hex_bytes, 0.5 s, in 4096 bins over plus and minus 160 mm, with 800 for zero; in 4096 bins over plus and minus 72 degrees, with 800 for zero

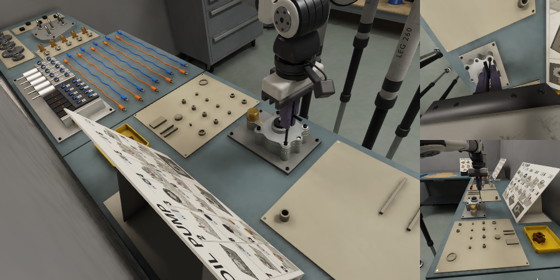R 116 402 434, 0 100 0, -83 -1 -56, 4. Base. Camera 527, -9 71 70, 99 13 0

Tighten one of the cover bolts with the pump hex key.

8007FF841800800800FFF800800800
